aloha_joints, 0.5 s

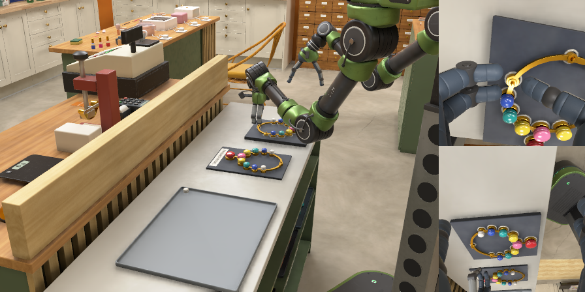R joints 9 42 77 35 -93 153, 700 -231 992, -14 22 -97, -84 -54 0, 126, tips 0 -75 146, 12 74 147, -12 74 147. L joints -6 24 91 27 -86 138, 637 113 893, 0 2 -100, 60 -80 -2, 17, tips 0 17 130, 12 -16 131, -12 -16 131. Torso joints 595. Base. Camera -712 1380 1608, 72 -57 -41, -62 -79 0
[-0.107, 0.420, 1.584, 0.474, -1.499, 2.412, 0.13, 0.000, 0.017, 0.130, 0.012, -0.016, 0.131, -0.012, -0.016, 0.131, 0.163, 0.724, 1.340, 0.618, -1.619, 2.675, 1.00, 0.000, -0.075, 0.146, 0.012, 0.074, 0.147, -0.012, 0.074, 0.147, 0.595, 0.000, 0.000, 0.000]

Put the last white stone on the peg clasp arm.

[0.110, 0.282, 1.791, 0.461, -1.564, 2.457, 0.13, 0.000, 0.018, 0.130, 0.012, -0.016, 0.131, -0.012, -0.017, 0.131, 0.163, 0.725, 1.339, 0.617, -1.618, 2.675, 1.00, 0.000, -0.075, 0.146, 0.012, 0.074, 0.147, -0.012, 0.074, 0.147, 0.595, 0.000, 0.000, 0.000]
